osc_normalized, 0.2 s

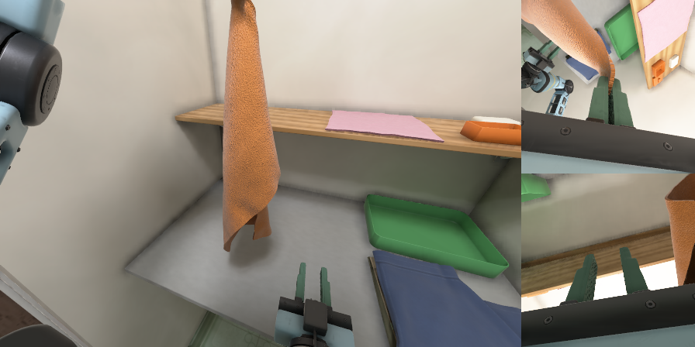R 443 8 981, 100 9 -3, -9 100 0, 30. L 504 175 1439, 32 -50 -81, 63 -53 57, 3. Base. Head 20 30. Camera 196 30 1343, 81 30 -50, 34 -94 0

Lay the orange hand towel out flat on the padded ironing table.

[0.000, 0.000, 0.000, 0.000, 0.000, 0.000, 0.46, 0.003, -0.042, 0.000, 0.000, 0.000, 0.000, 0.94, 0.000, 0.037, 0.000, 0.000, 0.000]
